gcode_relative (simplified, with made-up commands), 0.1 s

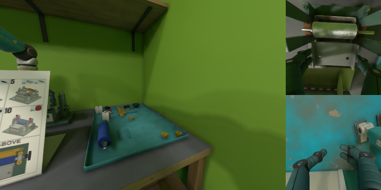R -83 -337 347, 0 0 -100, 34 94 0, 33, tips 0 -26 146, 12 24 147, -12 24 147. L 110 731 915, 0 0 -100, 95 -32 0, 105, tips 0 63 146, 12 -60 147, -12 -60 147. Base. Head 46 11. Camera 170 67 1047, 68 70 -19, 72 -70 0

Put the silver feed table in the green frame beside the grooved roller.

T1 G91 G1 X0.0 Y0.0 Z0.0 A0.0 B0.0 C0.0 S33.2
T2 G91 G1 X-0.3 Y-0.5 Z-2.3 A0.0 B0.0 C0.0 S90.5
